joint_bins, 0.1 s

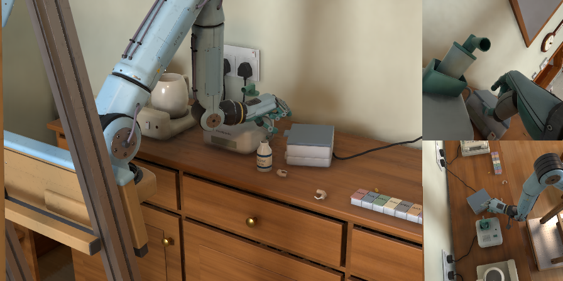R joints 8 40 9 136 -150 81 172, 797 -156 952, 61 -35 -71, 62 -35 70, 28, tips 15 17 124, 15 76 125, 6 43 74, -10 41 66, -21 39 60. Torso joints 630. Camera -697 -1053 1641, 73 56 -39, 60 -80 -3

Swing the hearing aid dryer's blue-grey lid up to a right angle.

134 130 131 126 124 128 126 75 128 128 128 128 128 128 128 128 128 128 128 128 128 128 128 128
